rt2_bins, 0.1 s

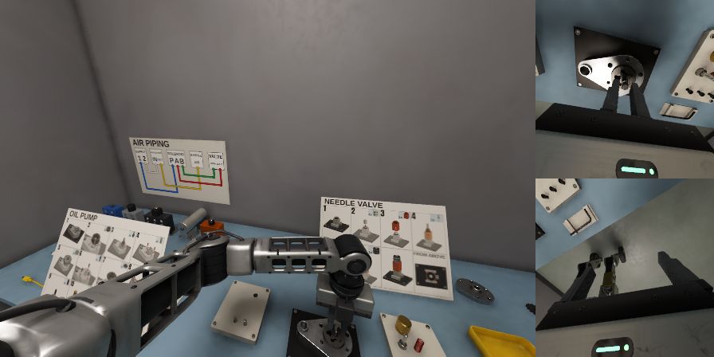R 329 -302 212, 0 0 -100, -1 -100 0, 110. L 457 45 91, 0 0 -100, 24 -97 0, 19. Base. Camera 121 46 562, 82 47 -33, 49 -87 0

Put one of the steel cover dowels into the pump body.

0 128 128 128 128 128 128 0 124 138 133 128 128 122 211 128 128 128
